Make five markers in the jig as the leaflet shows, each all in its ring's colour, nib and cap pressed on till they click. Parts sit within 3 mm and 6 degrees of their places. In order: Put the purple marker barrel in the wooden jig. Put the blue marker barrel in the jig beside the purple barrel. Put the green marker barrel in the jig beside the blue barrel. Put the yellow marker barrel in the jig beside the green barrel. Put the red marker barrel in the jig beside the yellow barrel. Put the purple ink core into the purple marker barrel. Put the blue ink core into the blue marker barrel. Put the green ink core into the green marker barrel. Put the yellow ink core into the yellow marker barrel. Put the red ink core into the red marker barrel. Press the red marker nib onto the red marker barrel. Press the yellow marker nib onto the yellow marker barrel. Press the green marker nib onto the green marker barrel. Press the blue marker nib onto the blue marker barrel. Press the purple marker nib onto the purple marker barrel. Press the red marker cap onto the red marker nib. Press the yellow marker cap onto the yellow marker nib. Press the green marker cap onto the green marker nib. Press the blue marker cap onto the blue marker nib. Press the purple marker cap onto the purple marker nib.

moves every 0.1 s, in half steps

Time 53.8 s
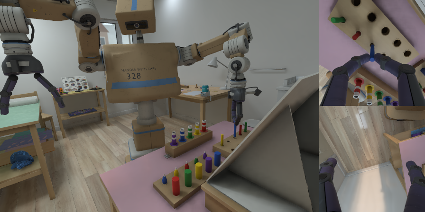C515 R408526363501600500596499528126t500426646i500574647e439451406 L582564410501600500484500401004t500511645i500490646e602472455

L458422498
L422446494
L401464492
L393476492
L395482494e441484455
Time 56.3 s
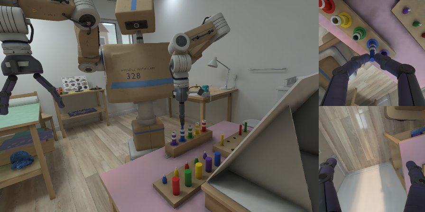C515 R408526363501600500596499528126t500426646i500574647e439451406 L524562406501600501484501401004t500511645i500490646e565468432

L500532504t500494498i500509496
L500520504t500498499i500503499
L500508502t500501500i500499500
L500502502t500503500i500497500
Lt500505500i500495500
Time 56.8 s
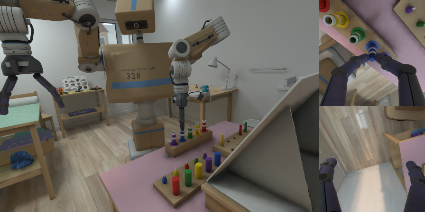C515 R408526363501600500596499528126t500426646i500574647e439451406 L524567406501600501484501401009t500514646i500488646e565471431

L502498502t500508500i500492500
Lt500505500
hold
hold
hold
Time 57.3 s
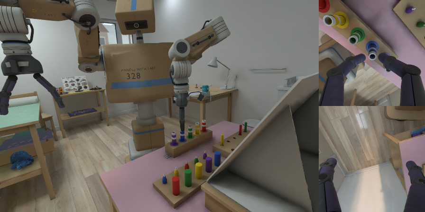C515 R408526363501600500596499528126t500426646i500574647e439451406 L524567405501600501484501401023t500520646i500481647e565471431

hold
L502480504e500480506
L510462507e509472512
L537460514e535474520
L567468520e560478529
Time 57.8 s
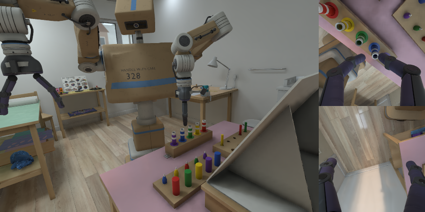C515 R407526363501600500596499528126t500426646i500574647e439451406 L529560407501600500484500401023t500520646i500480647e568467433

L591484523
L598502524
L602510526
L604510528
L606512528
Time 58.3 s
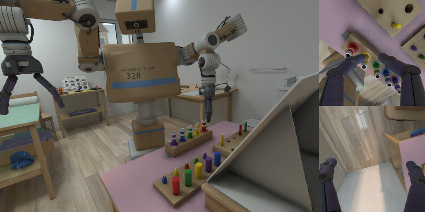C515 R408526363501600500596499528126t500426646i500574647e439451406 L555561413500600501484501401023t500520646i500480647e589466445

L606514526
L604514524e555510553
L602514524e549510553
L598512526
L596510531e547528557
